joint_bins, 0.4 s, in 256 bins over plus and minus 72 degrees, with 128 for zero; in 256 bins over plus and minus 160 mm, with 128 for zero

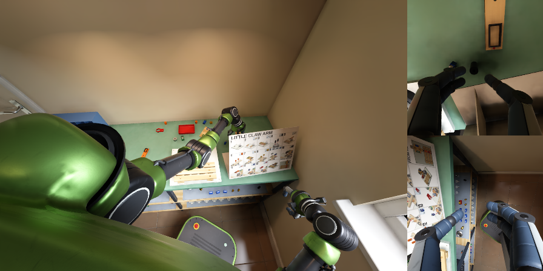R joints 17 -20 142 35 -83 129, 400 -242 982, 26 -1 -97, -75 -63 -19, 41, tips 0 -30 145, 12 28 147, -12 29 147. L joints -5 40 51 38 -77 107, 714 104 879, 0 0 -100, 30 -95 0, 34, tips 0 26 146, 12 -25 146, -12 -25 146. Torso joints 657. Base. Camera 100 34 1655, 54 28 -79, 46 -89 0

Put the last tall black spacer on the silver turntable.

128 128 128 128 128 128 84 128 128 128 128 128 128 128 128 128 128 130 117 130 135 122 67 128 128 128 128 128 128 128 128 128 128 128 128 128
